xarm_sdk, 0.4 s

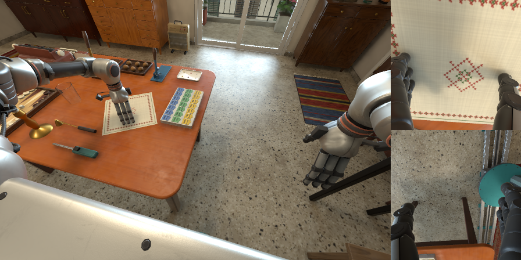R 418 -262 174, 0 0 -100, -100 1 0, 126, tips 0 -75 145, 23 74 147, 0 74 147, -23 74 147. L 591 504 17, 0 0 -100, 84 54 0, 126, tips 0 76 145, 23 -74 147, 0 -74 147, -23 -74 146. Base. Head 14 52. Camera 123 19 586, 60 15 -79, 25 -97 0
right.set_servo_cartesian([418.0, -261.6, 173.5, 179.9, 0.2, -90.6])
right.set_gripper_position(850)
right.move_thumb(0.0, -75.3, 145.1)
right.move_index(23.0, 73.6, 146.7)
right.move_middle(0.0, 73.6, 146.7)
right.move_ring(-23.0, 73.7, 146.7)
left.set_servo_cartesian([591.5, 504.2, 17.2, -179.8, 0.0, 122.4])
left.set_gripper_position(850)
left.move_thumb(0.0, 76.3, 144.8)
left.move_index(23.0, -74.2, 146.9)
left.move_middle(0.0, -73.8, 146.7)
left.move_ring(-23.0, -73.7, 146.2)
base.move(0.0, 0.0, 0.0)
head.move(14.4, 51.7)

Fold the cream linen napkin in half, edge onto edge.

right.set_servo_cartesian([417.9, -261.4, 173.6, 179.9, 0.1, -90.6])
left.set_servo_cartesian([554.7, 487.7, 17.2, -179.7, -0.1, 127.1])
left.move_thumb(0.0, 75.4, 145.3)
left.move_index(23.0, -73.8, 147.1)
left.move_middle(0.0, -73.7, 146.8)
left.move_ring(-23.0, -73.6, 146.3)
base.move(0.0, 0.1, 0.0)
